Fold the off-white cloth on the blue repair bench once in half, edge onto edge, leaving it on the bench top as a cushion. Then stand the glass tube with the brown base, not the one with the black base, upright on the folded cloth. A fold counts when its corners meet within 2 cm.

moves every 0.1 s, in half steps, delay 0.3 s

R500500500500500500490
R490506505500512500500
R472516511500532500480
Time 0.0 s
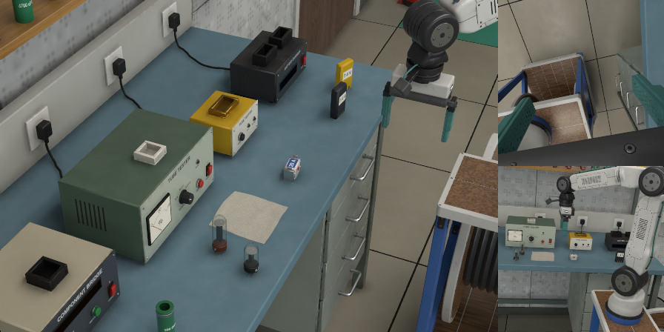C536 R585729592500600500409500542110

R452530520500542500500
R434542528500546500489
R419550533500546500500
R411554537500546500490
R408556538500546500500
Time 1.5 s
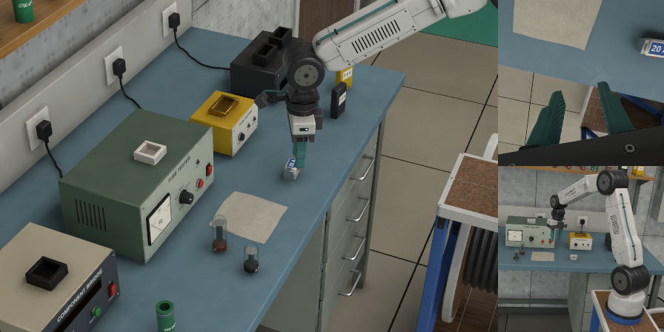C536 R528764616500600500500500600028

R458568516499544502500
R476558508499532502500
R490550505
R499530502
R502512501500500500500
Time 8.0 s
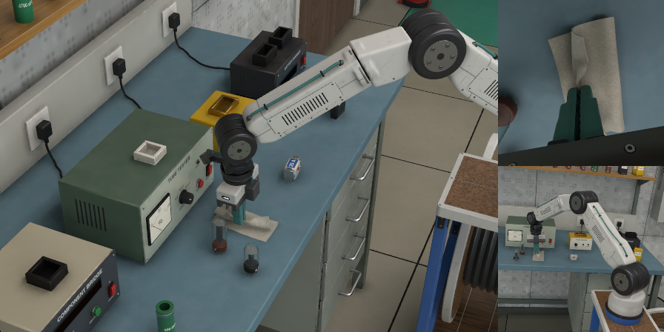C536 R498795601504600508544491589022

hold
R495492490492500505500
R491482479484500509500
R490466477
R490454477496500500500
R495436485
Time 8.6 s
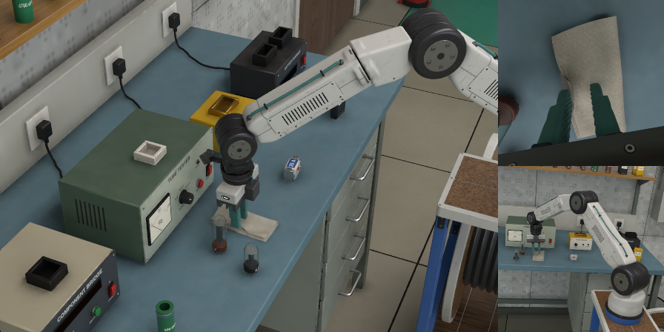C536 R497793600501600503544496590022

R498422495500500500506
R490418486
R478426468500500500521
R469452452
R466480444500500500522
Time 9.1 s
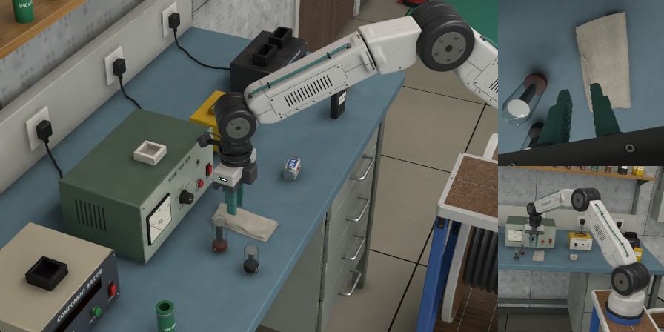C536 R495777595500600500544500590022

R468498449
R476504463
R488504480
R496502494
hold
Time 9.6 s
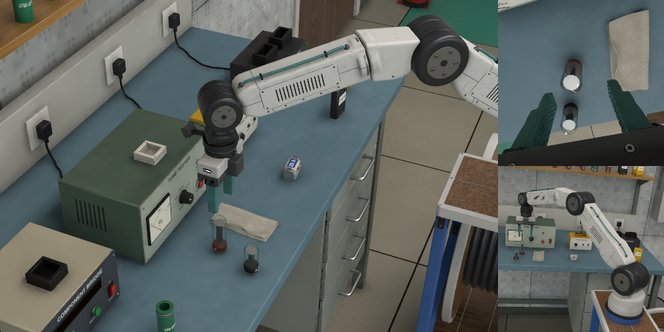C536 R488768584500600500544500590058

R500500500
R502502501
R502526501
R502550501
R504568501
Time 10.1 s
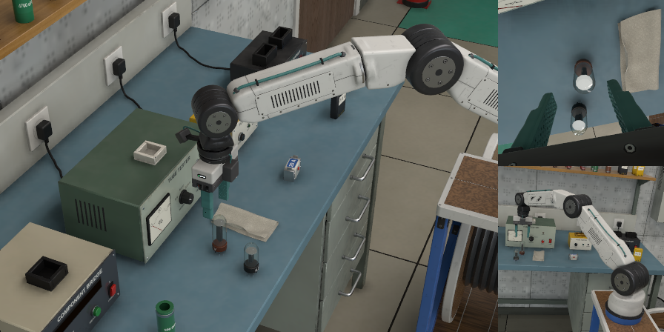C536 R486769581500600500544500590058

R506574502
R504566501
R502546501
R502522501
hold
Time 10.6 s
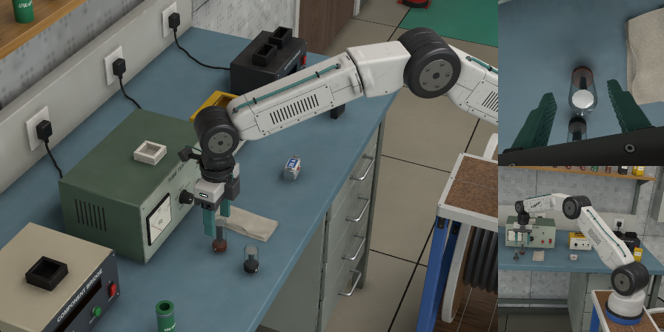C536 R487783581500600500544500590058

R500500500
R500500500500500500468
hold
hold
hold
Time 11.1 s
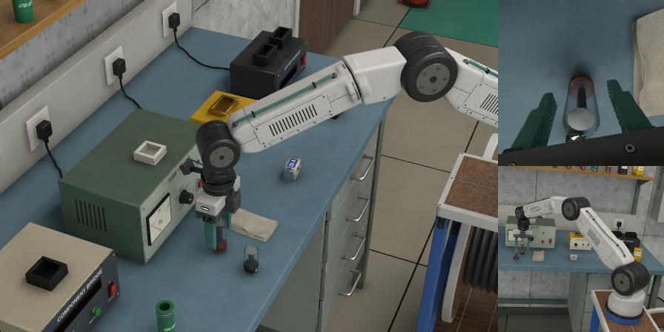C536 R487789582500600500544500590058

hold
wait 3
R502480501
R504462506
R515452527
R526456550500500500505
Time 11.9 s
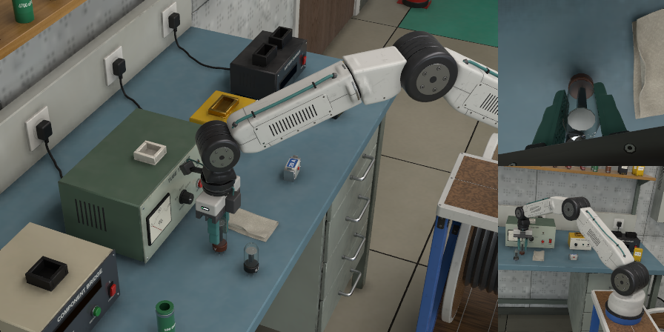C536 R487789582500600500544500590030

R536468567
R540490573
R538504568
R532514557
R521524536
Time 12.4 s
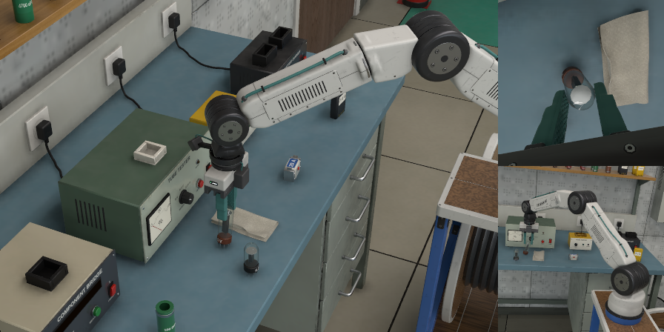C536 R494779594499600500544500590031

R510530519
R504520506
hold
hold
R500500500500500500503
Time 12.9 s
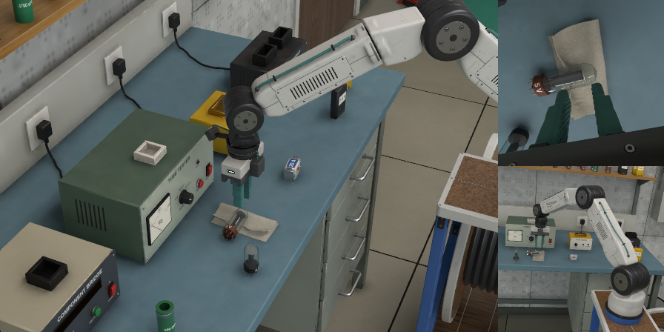C536 R500784604500600500544500590025

R500498500
R500498500500500500506
R500496500
R500496500498504499508
R501496496489520496500
R502496494479538492500
R500496496474546490500
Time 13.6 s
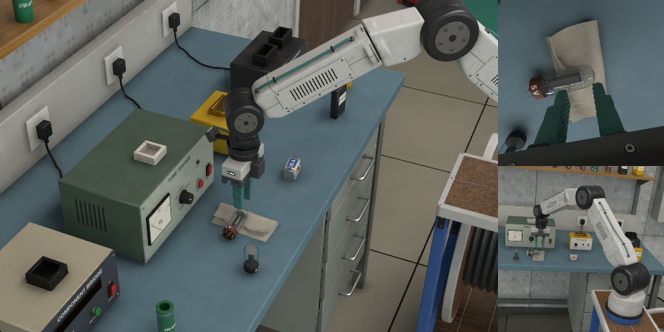C536 R500784604500600500544500590033

R500496496472546489504
R500496494474546490500
R498494493474546490500
R498494495473546492500
R497496497473546492504
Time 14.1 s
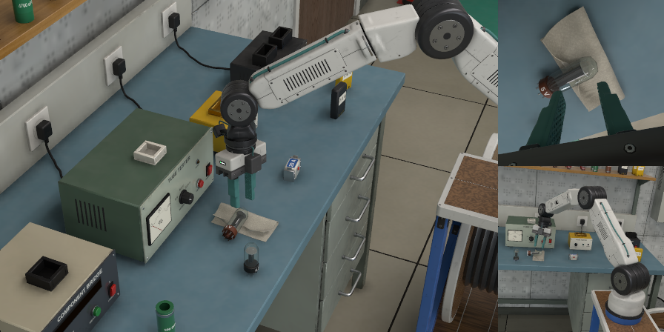C536 R500783603504598478574512566037

R496494494474546490500
R493496495474546490500
R495496496474546490500
R494496498474546490505
R494494498473546492500
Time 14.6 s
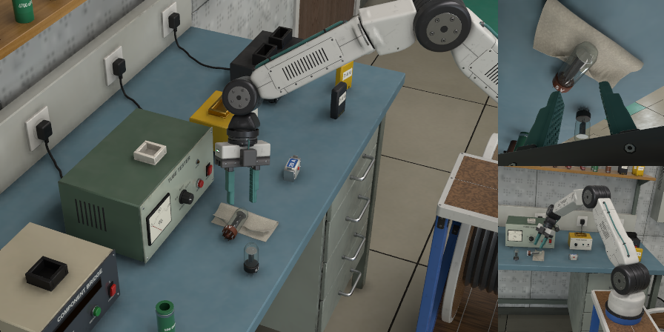C536 R499782602498590456595516528041

R493496497473548492500
R492496499474548490500
R494496500476542491500
R497496501485526494500
hold
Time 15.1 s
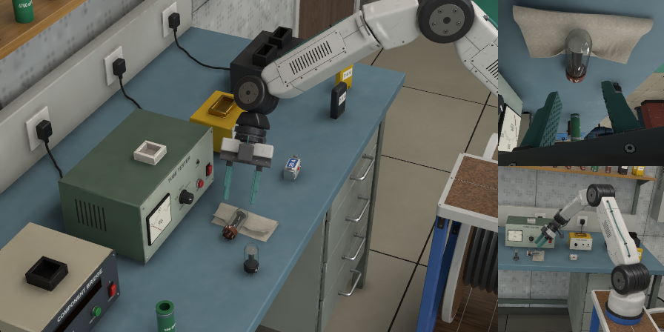C536 R497781601481577439598508480046

R500500500
hold
R500504500
R501522498
R501540496
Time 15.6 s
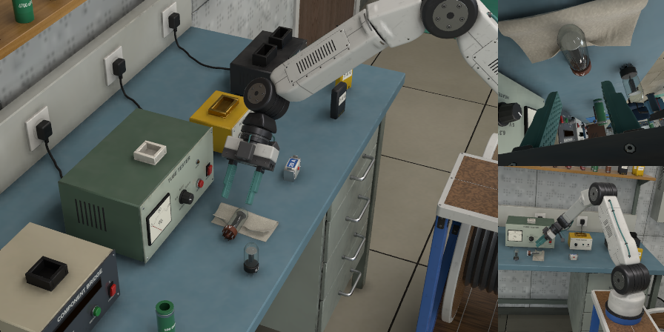C536 R496780601472571435592500460046

R500550496
R501552498
R500546500
R500532500
R500518500
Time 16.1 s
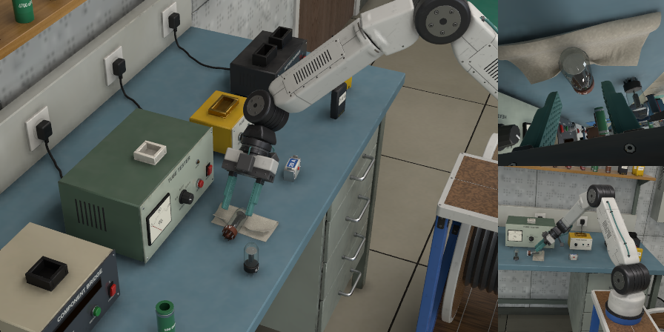C536 R496789600472571435592500460046

hold
hold
R502498501500500500490
R502498501500500500490
R500500500500500500480
hold
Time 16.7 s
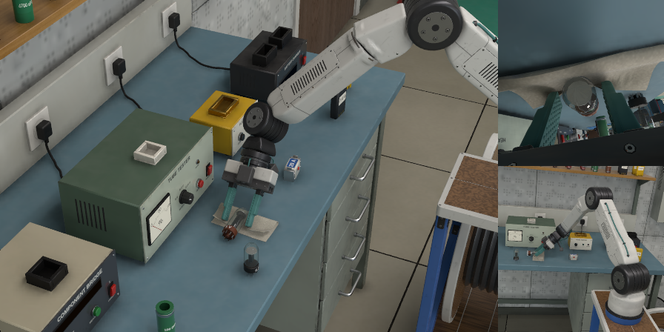C536 R496795600472571435592500460046

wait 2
R500496500500500500495
R500492500
R500488500506496502500
R500486500511492504500
R500482500523484507500
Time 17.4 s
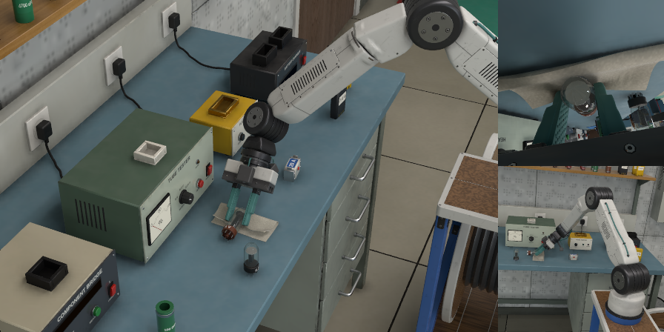C536 R496795600472571435592500460030

R502482501534478511500
R502480501538474512500
R499478502539474511500
R499478502539474511500
R499476502538474512500
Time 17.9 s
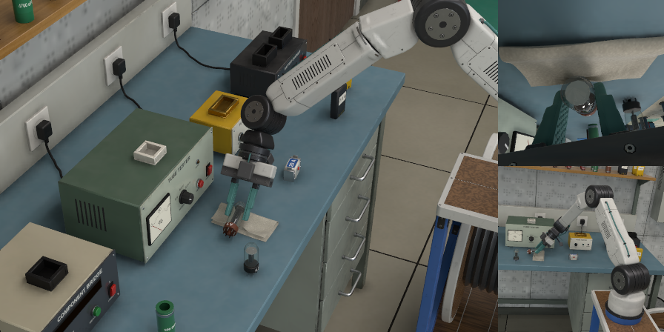C536 R496791600475580445595511472029

R502476501539474511500
R502476501539474511500
R501476503540474513500
R503476503540472513500
R502476505539474511500
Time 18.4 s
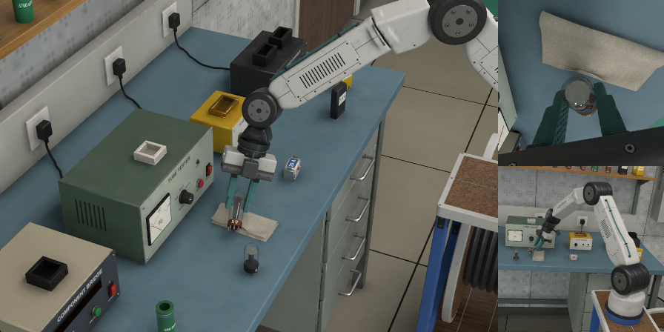C536 R496785601476593471597526504029

R503478508539474511500
R506482507539474511500
R507482509538474512500
R508494512538474512500
R510502512539474511500
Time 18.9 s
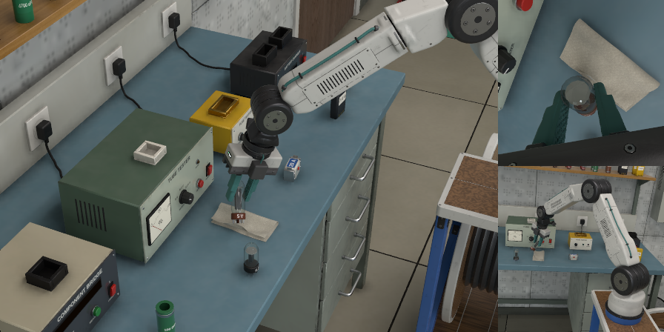C536 R497779602469595500588528539029

R507510509541474511500
R505512508540474513500
R502512505538474512500
R501510503537474510500
R500510500529480509500
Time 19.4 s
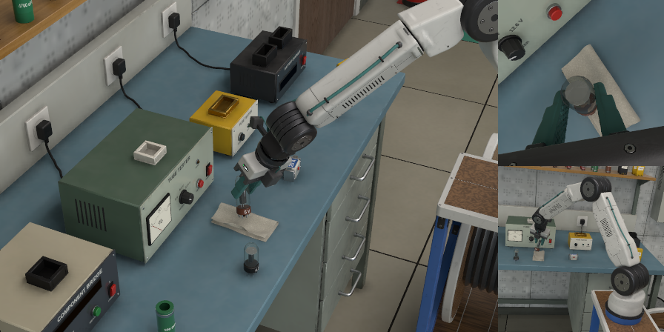C536 R499778605454585527570515570029

R500508500517488506500
R500508500
R499506502
hold
hold
